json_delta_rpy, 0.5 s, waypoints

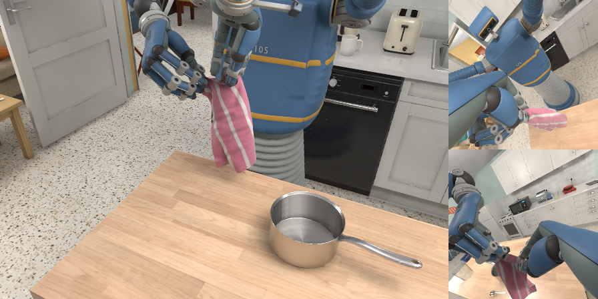R 615 0 318, -2 83 -55, 100 2 0, 0, tips 26 63 198, 36 84 201, 7 79 199, -22 81 194. L 620 100 357, 5 -21 -98, 97 26 0, 0, tips 26 -63 198, 36 -85 201, 7 -80 199, -22 -80 193. Camera 1427 462 737, -74 -36 -57, -43 90 1

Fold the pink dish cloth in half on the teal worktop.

{"right": {"position": {"x": -0.3, "y": -4.3, "z": 8.0}, "rotation": {"roll": -2.0, "pitch": -0.3, "yaw": 0.0}, "thumb": {"thumb_x": 4.5, "thumb_y": 33.6, "thumb_z": -13.5}, "index": {"index_x": -0.6, "index_y": -22.5, "index_z": -9.0}, "middle": {"middle_x": 0.8, "middle_y": -7.4, "middle_z": -3.6}, "ring": {"ring_x": 0.0, "ring_y": -0.1, "ring_z": 0.0}}, "left": {"position": {"x": 0.0, "y": 0.9, "z": 0.1}, "rotation": {"roll": 0.1, "pitch": -0.3, "yaw": 0.1}, "thumb": {"thumb_x": 4.5, "thumb_y": -33.4, "thumb_z": -13.5}, "index": {"index_x": -1.0, "index_y": 23.6, "index_z": -9.2}, "middle": {"middle_x": 0.8, "middle_y": 8.0, "middle_z": -4.6}, "ring": {"ring_x": 0.0, "ring_y": -0.5, "ring_z": -0.2}}}
